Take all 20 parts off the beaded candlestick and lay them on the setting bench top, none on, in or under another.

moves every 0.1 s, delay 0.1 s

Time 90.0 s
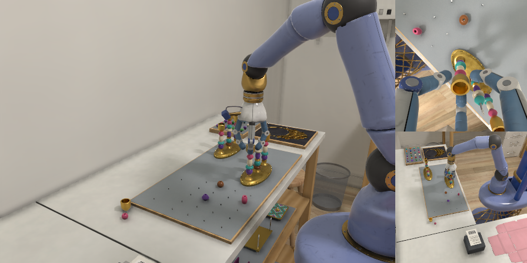C519 R540593481500600500523500597034t500475646i522512647m478513647e573494416

R501500500500555500500
R500500500500555500500
R500499500500554500500
R500499500500554500500
R500500500500555500500
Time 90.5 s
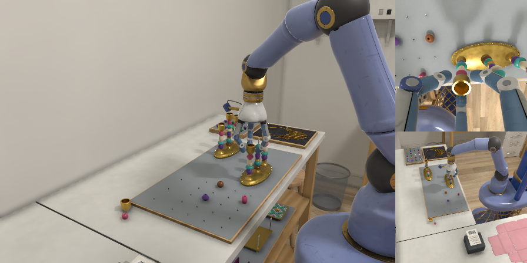C519 R540593481500600499595500531034t500475646i522512647m478513647e569495414

R500500500500553500500
R500500500500543500500
R500500500500531500500e489504493
R500500500500517500500
hold
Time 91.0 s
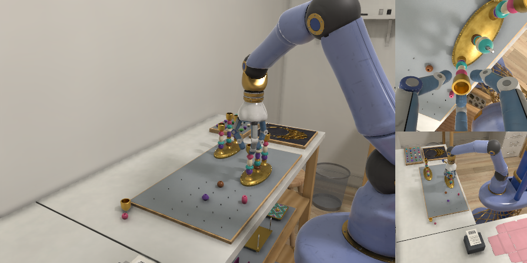C519 R540593481499600499586500449034t500475646i522512647m478513647e563497410

hold
Rt500502500i496498500m502498500
Rt500505500i495497500m504497500
Ri495497499m504497500
Rt500505500i494497499m505497500
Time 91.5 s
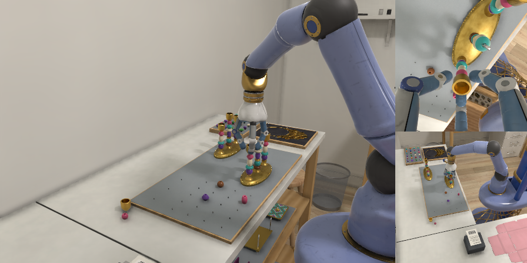C519 R540593481499600499583500444030t500477646i519511647m480511647e562498410

Rt500505500i499500499m505497500
Rt500501500i497499499m502499499
Rt500504498i492496496m507497496
Rt500506497i488493495m510495495
R500500500500498499500t500506497i489494495
R500500500500489500500m509495496
R500500500500478500500
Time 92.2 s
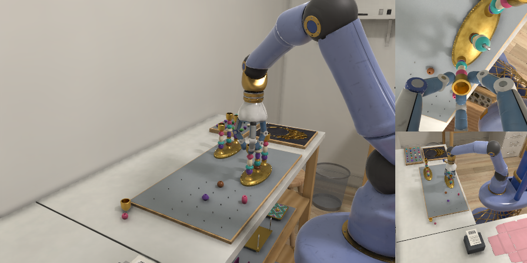C519 R540593481500600499584500446023t500481646i517510647m483510647e562498410

R500499500500464500500
R500499500500454500500i491494496
R500500500500449500500t500506497i491493495m511497495
R500500500500448500500t500507497i490492495m512496495
R500499500500448500500t500508496i488492494m514496494
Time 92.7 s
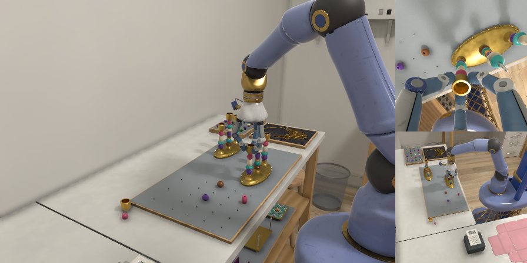C519 R540593481500600500599500511023t500481646i517510647m482509647e567496413

R500499500500448501500m514495494
R500500500500448501500
R500499500500448500500t500509497
R500499500500448500500
R500500500500448500500
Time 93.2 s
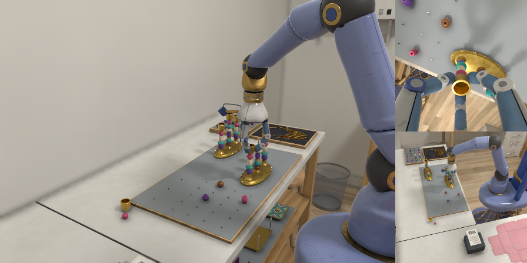C519 R540593481500600500546500589023t500481646i517509647m482509646e573494416

R500500500500448500500
R500500500500448500500
R500500501500448500500
R500500501500448500500
R500500501500448500500
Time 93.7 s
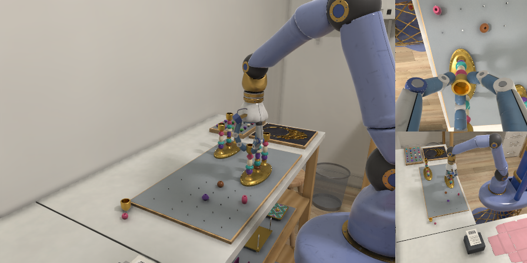C519 R540593481500600501453500588023t500481646i517509647m482509646e576493418

R500500501500448500500t500509496i488492494m514496494
R499500500500448500500
R499500500500448500500
R499500500500448500500
R499500500500448500500
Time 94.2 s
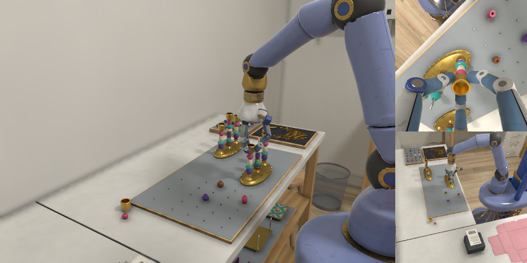C519 R540593481500600500401500511023t500481646i517509647m483509646e579493420

R499500500500448500500
R499500500500448500500
R499500500500448500500
R499500500500448500500
R499500500500448500500
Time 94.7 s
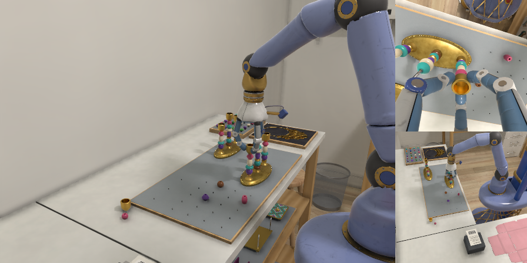C519 R540593481500600500435500424023t500481646i518508647m483509646e581493422

R500500500500450500500
R500500500500459500500i486494493
R500500500500470500500
R500500500500484500500
Rt500507496i488494494m511496495
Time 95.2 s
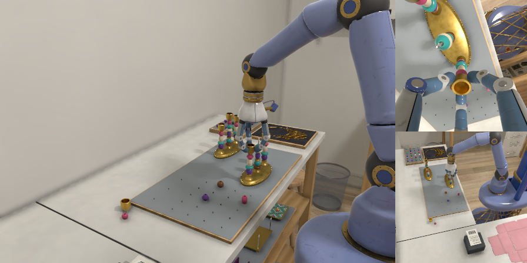C519 R540593481500600500510500401023t500481646i518509647m483510646e583493423

Rt500506497i490495496m509497496
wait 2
Rt500504498i493497497m506498497
Rt500501500i498499500m501499500
Rt500499500i501500500m499500500
Rt500499500i501501500m499501500
Rt500498500i502501500m499501500
Rt500498500i502501500m498502500
Rt500497500i503502500m497502500
hold
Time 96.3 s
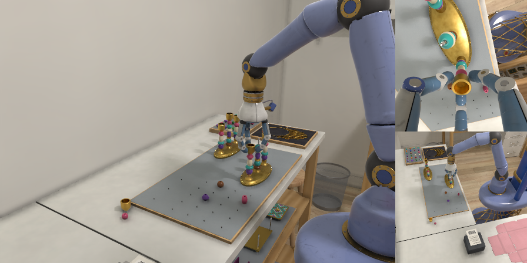C519 R540593481500600500514500401029t500478646i520510647m481511647e583493423

Rt500498500
Ri500501499
R500500500500502500500t500499500
R500499500500508500500
R500499500500515500500e496500496
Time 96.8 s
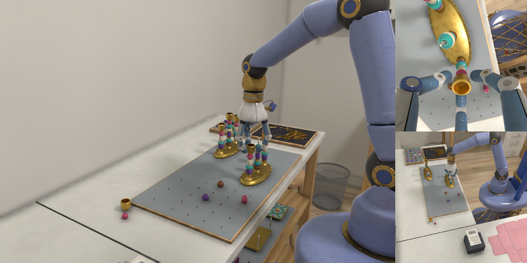C519 R540593481500600500512500401034t500475646i522512646m478512647e583493423

R500500500500521500500
R499500500500529500500
R500500500500541500500
R500500499500550500500
R500500500500553500500
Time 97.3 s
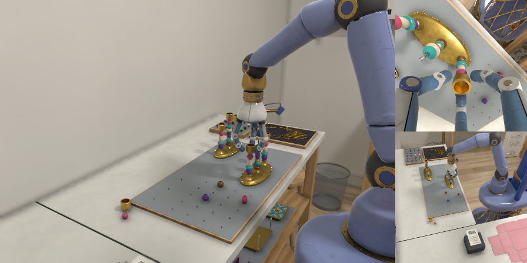C519 R540593481500600500456500410034t500475646i522512646m478512647e581493422

R500500500500554500500
R500500500500555500500
R500499500500555500500
R500500500500555500500
R500500500500554500500
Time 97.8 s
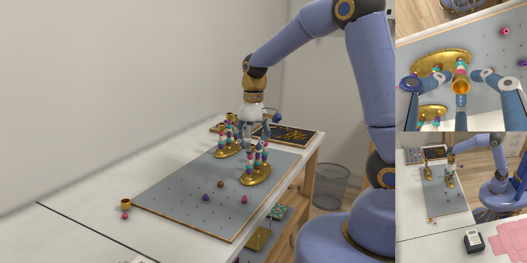C519 R540593481500600500400500490034t500475646i522512646m478512647e579493420

R500500500500554500500
R500500500500555500500
R500500500500555500500
R500500500500554500500
R500500500500555500500
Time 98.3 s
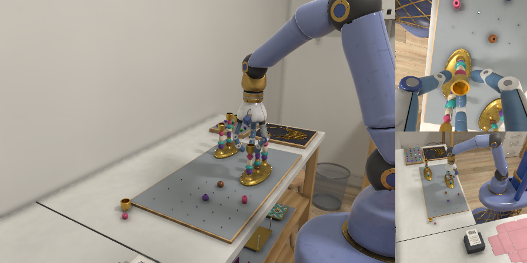C519 R540593481500600500440500580034t500475646i522512646m478512647e577494418

R500500500500555500500
R500499500500555500500
R501499500500554500500e491502494
R500500500500554500500
R500500500500554500500
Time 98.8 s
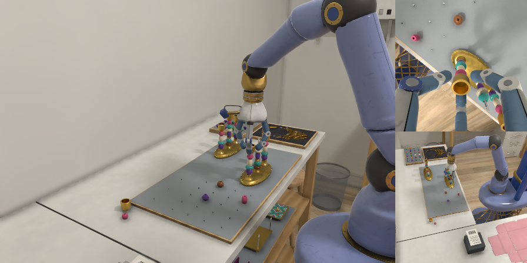C519 R540593481501600500537500593034t500475646i522512646m478512647e573494416

R501500501501555500500
R500500500501555500500
R500500499500555500500
R500500500500555500500
R500500500500555500500
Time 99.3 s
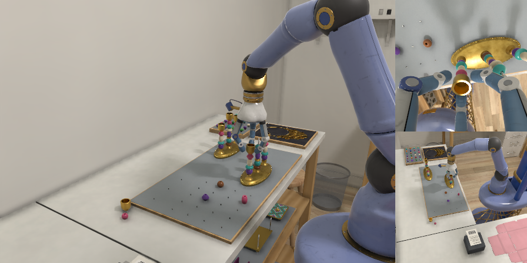C519 R540593481500600500599500517034t500475646i522512646m478512647e569495413

R500499500500551500500
R500500500500541500500
R500500500500528500500
R500500500500514500500
hold
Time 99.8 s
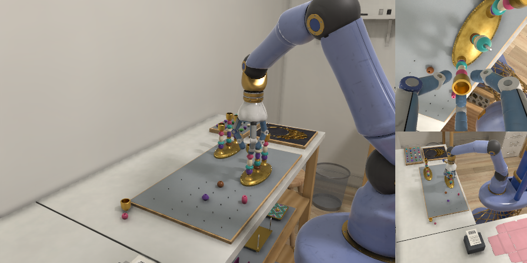C519 R540593481500600500584500446034t500475646i522512646m478512647e564497411

hold
Rt500503500i497498500m504498500
Rt500504500i496498500m505497500
Rt500504500
Rt500504500i496498500m505497500
Rt500504500i500501500m501500499
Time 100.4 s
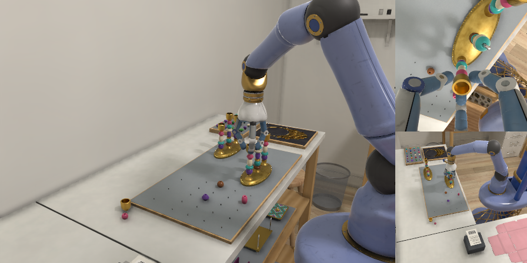C519 R540593481500600500583500445027t500479646i519511646m482510647e563497411

Rt500504500m500500499
Rt500502499i495497498m506497497
Rt500505497i490494495m511493495
Rt500508495i486491493m515491493
Ri487493494m514492494
R500499500500497500500
R500499500500487500500t500508497m513493494
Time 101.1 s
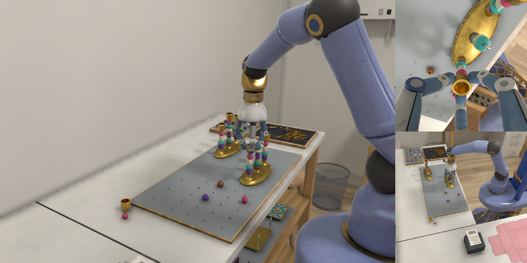C519 R540593481500600500584500445023t500481646i518510646m483509646e563497411

R500499501500475500500
R500499501500462500500m514494494
R500499500501452500500
R500499500501449500500
R500499500500448500500
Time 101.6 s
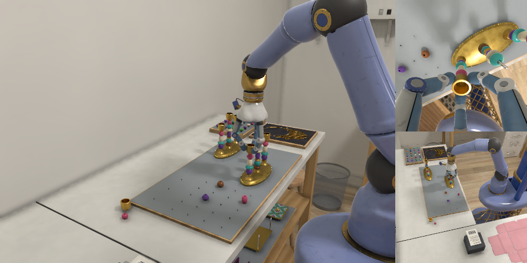C519 R540593481500600500600500506023t500481646i517510646m483509647e567496412

R500500501499448500500
R500500501500448500500
R500499501500448500500
R500499500500448500500t500509496i490493495m515496493
R499500500500448500500
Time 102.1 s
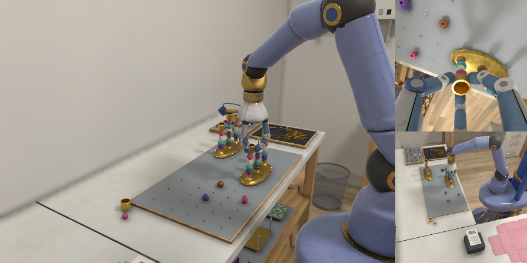C519 R540593481501600500552499586023t500481646i517510646m483508647e572494416

R500500500500448501500
R499500501499448500500
R499500501499448500500
R499500500500448500500
R499500500500448500500
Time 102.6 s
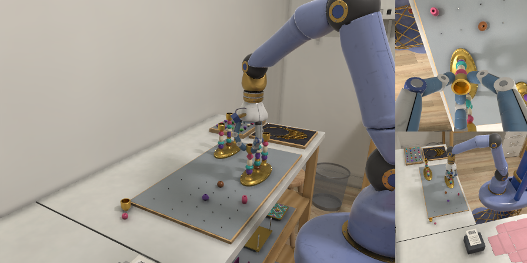C519 R540593481500600500458500591023t500481646i517509646m483509647e576494418

R499500500500449500500
R499500500500449500500
R499500500500448500500
R499500500499448500500
R499500500499448500500i488495495
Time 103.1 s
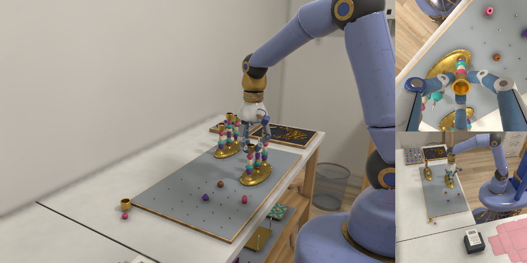C519 R540593481500600501401500517023t500481646i518509646m484509646e579493420

R500500500500448500500
R500500500500448500500
R499500500500448500500e501500501
R499500500500448500500
R500500499500448500500
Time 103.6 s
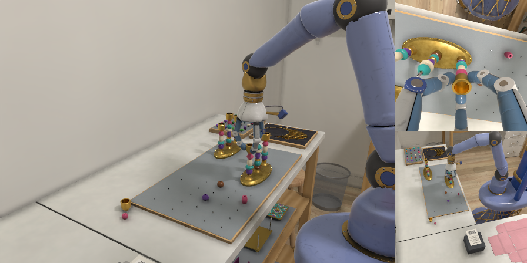C519 R540593481500600500430500428023t500481646i518509646m484509646e581493421

R500500499500448500500
R500500500500451500500
R500500500500461500500
R500500499500473500500
R500500499500487500500
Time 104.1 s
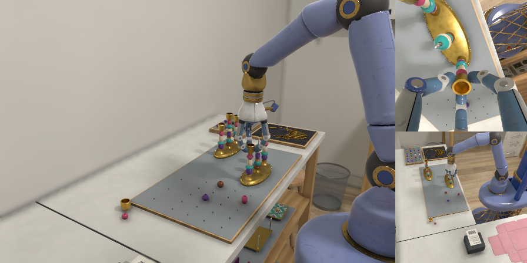C519 R540593481500600500507500400023t500481646i518510646m484509646e582493423

R500500500500496500500t500507497i490496496m511496496
hold
Rt500506497i491496496m510497496
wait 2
Rt500506498
Rt500504499i494498498m506498498
Rt500501500i499500500m501500500
Rt500499500i501500500m499500500
Rt500498500i501501500m499501500
Ri502501500m498501500
Rt500498500m498502500
Rt500497500i502502500m498502500
Rm497502500
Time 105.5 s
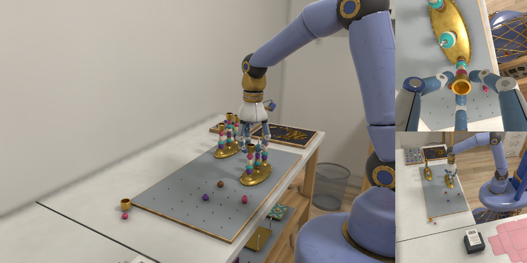C519 R540593481500600500515500401029t500478646i520511647m481511647e583493423

Rt500498500
hold
R500500500500503500500t500499500
R500500500500509500500m500500499
R500499500500515500500
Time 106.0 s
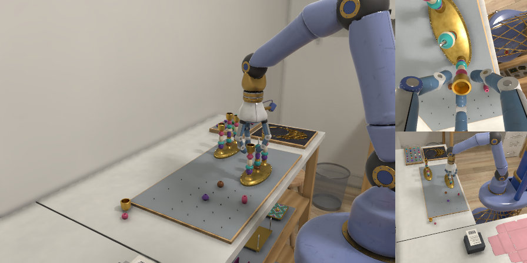C519 R540593481500600500511500401034t500475646i522513647m478513647e583493423

R500499500500522500500
R500500500500530500500
R500500500500542500500
R500500500500550500500
R500500500500554500500
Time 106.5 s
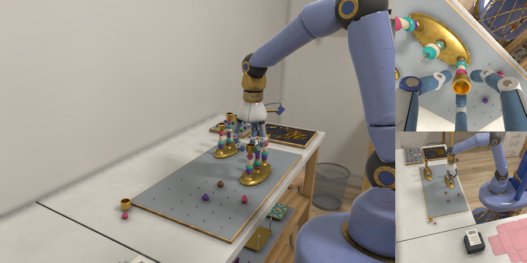C519 R540593481500600500455500411034t500475646i522513647m478513646e582493422

R500500500500555500500
R500500500500555500500
R500500500500554500500
R500500500500555500500
R500500500500555500500
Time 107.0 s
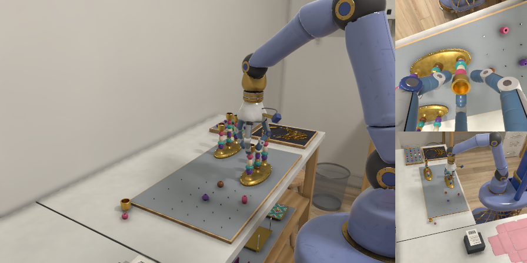C519 R540593481500600500400500492034t500475646i522513647m478513646e580493420

R500500500500555500500
R500499500500555500500
R500499500500554500500e492501495
R500500500500554500500
R500500500500555500500
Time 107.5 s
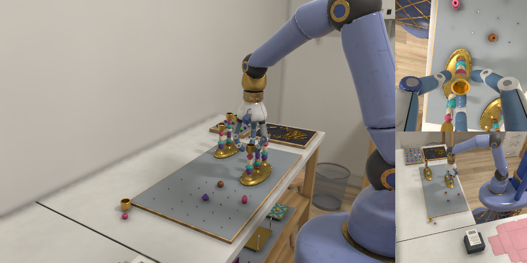C519 R540593481500600500441500581034t500475646i522513647m478513646e577494418

R501500500500555500500
R501500500500555500500
R500500500500554500500
R500499500500554500500
R500499500501555500500
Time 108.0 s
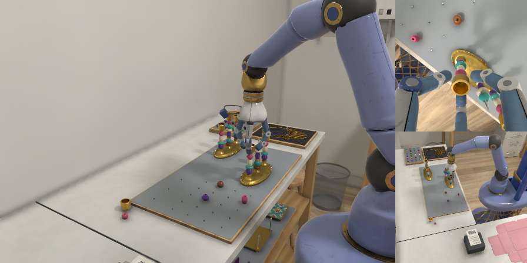C519 R540593481501600500538500592034t500475646i522513647m478513646e573494416

R500500500501555500500
R500501500500554500500
R500500500500554500500
R500499500500555500500e487504492
R500500500500555500500
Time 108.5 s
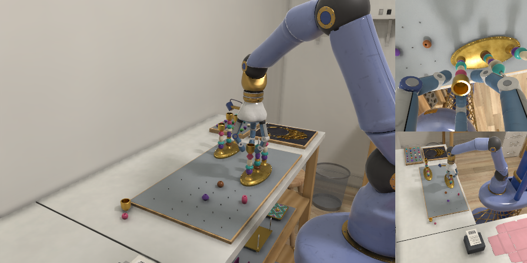C519 R540593481500600500599500515034t500475646i522513647m478513646e569495414

R500500500500550500500
R501500500500540500500
R500500500500527500500
R499500500500512500500
R500500500
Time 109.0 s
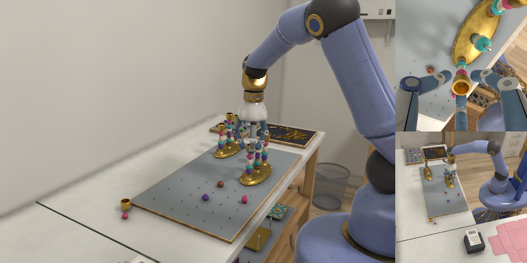C519 R540593481499600500584500445034t500475646i522513647m478513646e563497411

R501500500500500500500
Rt500504500i496497500m503498500
Rt500505500i495497500m504498500
Ri495497500
Rt500505500i495497499m504498500
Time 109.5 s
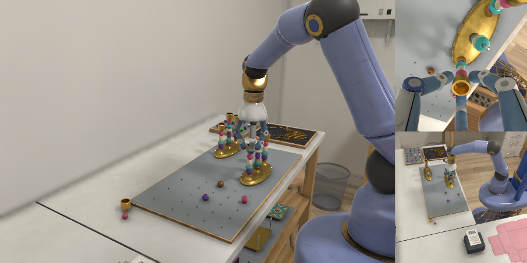C519 R540593481499600500583500445027t500479646i518510647m481511646e563497410

Rt500505500i499500499m499500500
Rt500502499i496498498m502498499
Rt500504497i491495496m508496496
Rt500508496i487492494m513493494
R500499500500496500500t500509496i487492493
R500499500500486500500
R500499500500474500500
